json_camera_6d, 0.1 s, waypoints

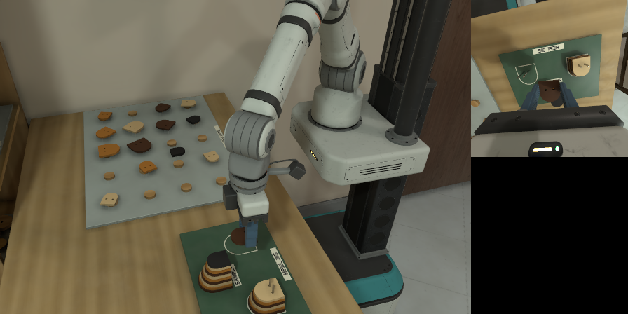R 23 145 811, 0 81 58, 21 57 -79, 41. Base. Camera 709, 0 -81 -58
{"arm": {"position": [0.023, 0.145, 0.811], "rotation": [0.978, -0.120, 0.169, 0.207, 0.571, -0.795], "gripper": 0.041}, "base": [0.000, 0.000, 0.000]}

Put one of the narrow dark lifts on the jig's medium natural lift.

{"arm": {"position": [0.061, 0.182, 0.760], "rotation": [0.956, -0.166, 0.240, 0.292, 0.549, -0.783], "gripper": 0.031}, "base": [0.000, 0.000, -0.001]}
